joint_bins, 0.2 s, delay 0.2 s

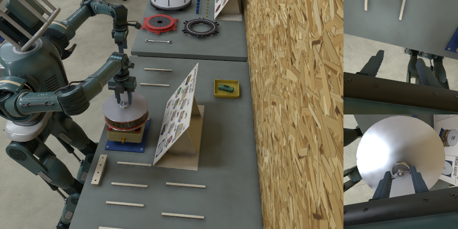R joints 111 17 -102 99 -71 82 170, 411 -16 1028, 0 0 -100, 100 -4 0, 40. L joints 97 80 -78 126 103 -105 49, 330 332 1052, 0 0 -100, 3 -100 0, 70. Torso joints 391. Base. Camera 769 -1126 2019, -10 72 -68, 99 12 -1

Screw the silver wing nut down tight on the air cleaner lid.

128 128 128 128 128 128 128 130 128 128 128 128 128 128 128 163 128 128 128 128
